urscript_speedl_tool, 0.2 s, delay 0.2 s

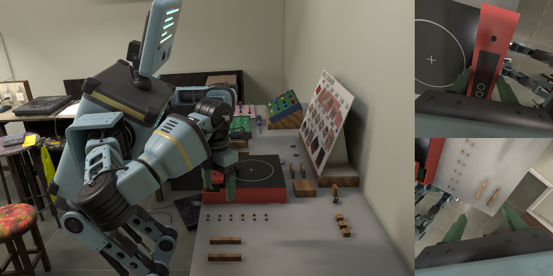R -6 477 766, -1 100 0, 64 1 -77, 80. L -11 569 1102, -1 100 0, -100 -1 8, 59. Base. Camera 673, -3 39 92, 100 7 0

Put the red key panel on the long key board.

speedl(in_tool([0.000, 0.000, 0.000, 0.00, 0.00, 0.00]), a=5) # right
rq_move(70) # right
speedl(in_tool([0.002, 0.005, 0.030, -0.02, 0.00, -0.01]), a=5) # left
rq_move(141) # left
set_base([0.000, 0.000, 0.00])
